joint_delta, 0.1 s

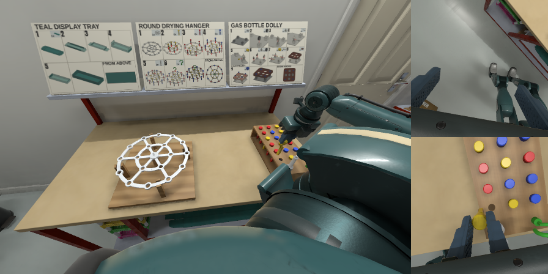R joints 101 126 -99 121 79 -83 27, 222 -558 1030, 18 -11 -98, -51 -86 0, 20. L joints -24 116 29 103 114 -87 24, 405 398 1162, 0 0 -100, 0 -100 0, 110. Torso joints 475. Base. Head -37 42. Camera 95 -51 1410, 59 -45 -67, -61 -79 0

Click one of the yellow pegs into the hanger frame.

R499441509551501476607480 B500500500 E500500
